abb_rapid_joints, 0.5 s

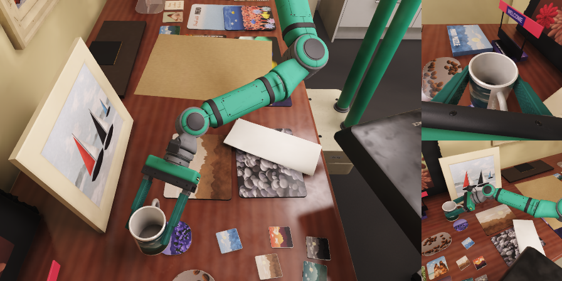R joints 70 -60 -94 79 -8 -42 119, 368 828 123, 34 83 -44, 92 -38 -1, 81. Camera 216 1123 799, 2 -65 -76, -100 -2 0
MoveAbsJ [69.8,-60.1,-94.1,79.1,-7.9,-42.3,119.3], vmax, fine, tool0;
g_MoveTo 81.2;

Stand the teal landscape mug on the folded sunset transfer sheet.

MoveAbsJ [47.8,-55.5,-84.5,104.3,-5.3,-48.1,121.9], vmax, fine, tool0;
g_MoveTo 71.2;
